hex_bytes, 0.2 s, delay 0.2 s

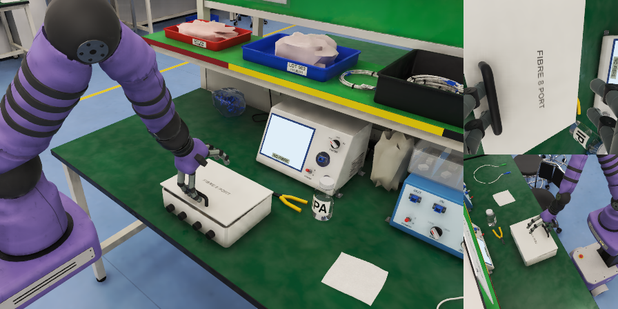R -67 613 840, 34 86 38, 58 -51 64, 111, tips 18 -64 146, 18 63 146, -18 63 146, -18 -64 146. Camera 1504, 0 54 84, 100 0 0

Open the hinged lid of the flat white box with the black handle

8008A27A48567F37FC21E80080180D80080080080080080080080E80A
